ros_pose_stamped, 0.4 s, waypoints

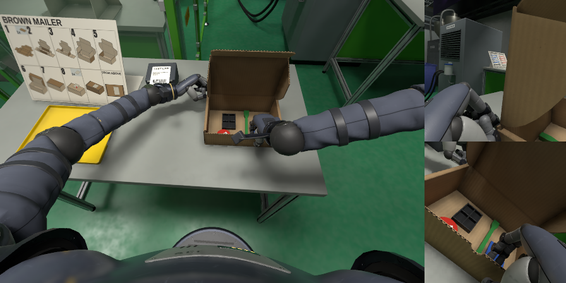R 466 -117 863, 9 1 -100, 99 9 9, 24, tips 15 28 124, 24 67 125, 6 66 125, -10 41 63, -22 40 57. L 646 39 873, -4 -84 -54, -79 36 -49, 0, tips 21 -44 80, 17 -48 125, 6 -44 74, -10 -40 66, -22 -39 60. Camera 119 4 1388, 52 3 -85, 6 -100 0
right_pose: {position: {x: 0.4656, y: -0.1167, z: 0.8631}, orientation: {x: 0.675, y: 0.737, z: 0.032, w: 0.030}}
right_gripper: {position: 0.0239}
right_thumb: {thumb_x: 0.0152, thumb_y: 0.0275, thumb_z: 0.1240}
right_index: {index_x: 0.0237, index_y: 0.0666, index_z: 0.1250}
right_middle: {middle_x: 0.0064, middle_y: 0.0662, middle_z: 0.1247}
right_ring: {ring_x: -0.0098, ring_y: 0.0406, ring_z: 0.0632}
right_little: {little_x: -0.0217, little_y: 0.0397, little_z: 0.0575}
left_pose: {position: {x: 0.6464, y: 0.0388, z: 0.8734}, orientation: {x: 0.378, y: -0.793, z: 0.420, w: 0.228}}
left_gripper: {position: 0.0000}
left_thumb: {thumb_x: 0.0206, thumb_y: -0.0437, thumb_z: 0.0804}
left_index: {index_x: 0.0171, index_y: -0.0483, index_z: 0.1247}
left_middle: {middle_x: 0.0058, middle_y: -0.0437, middle_z: 0.0743}
left_ring: {ring_x: -0.0100, ring_y: -0.0401, ring_z: 0.0664}
left_little: {little_x: -0.0221, little_y: -0.0386, little_z: 0.0599}

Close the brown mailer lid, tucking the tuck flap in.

right_pose: {position: {x: 0.4658, y: -0.1157, z: 0.9033}, orientation: {x: 0.675, y: 0.737, z: 0.033, w: 0.030}}
right_gripper: {position: 0.0382}
right_thumb: {thumb_x: 0.0150, thumb_y: 0.0196, thumb_z: 0.1239}
right_index: {index_x: 0.0237, index_y: 0.0734, index_z: 0.1250}
right_middle: {middle_x: 0.0064, middle_y: 0.0731, middle_z: 0.1248}
right_ring: {ring_x: -0.0098, ring_y: 0.0405, ring_z: 0.0660}
right_little: {little_x: -0.0214, little_y: 0.0393, little_z: 0.0584}
left_pose: {position: {x: 0.6463, y: 0.0389, z: 0.8732}, orientation: {x: 0.378, y: -0.793, z: 0.420, w: 0.227}}
left_thumb: {thumb_x: 0.0206, thumb_y: -0.0438, thumb_z: 0.0804}
left_index: {index_x: 0.0165, index_y: -0.0483, index_z: 0.1249}
left_ring: {ring_x: -0.0098, ring_y: -0.0395, ring_z: 0.0671}
left_little: {little_x: -0.0218, little_y: -0.0386, little_z: 0.0596}
